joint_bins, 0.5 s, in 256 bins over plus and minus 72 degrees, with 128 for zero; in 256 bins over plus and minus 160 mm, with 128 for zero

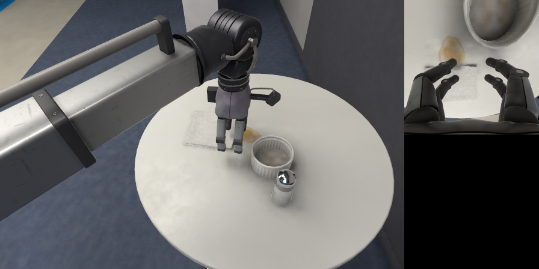R joints -43 175 165 -1 -92 145, 649 548 35, -1 -4 -100, -21 -98 4, 52, tips 18 -34 146, 18 34 146, -18 34 146, -18 -34 146. Torso joints 701. Camera 629 147 492, -9 67 -74, 99 2 -10

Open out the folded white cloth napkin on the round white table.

128 128 128 128 128 128 106 128 128 128 128 128 128 128 128 128 128 128 128 122
